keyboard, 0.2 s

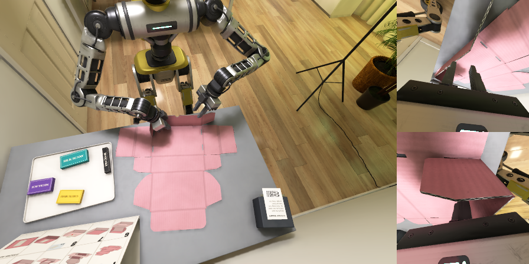R -102 768 447, 41 91 12, -36 4 93, 0. L 42 687 485, -43 88 -20, 51 6 -86, 31. Base. Camera 801, 6 87 48, 100 -6 0

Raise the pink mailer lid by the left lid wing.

R> f1 L> d8 r2 s3 i1 q2 j1
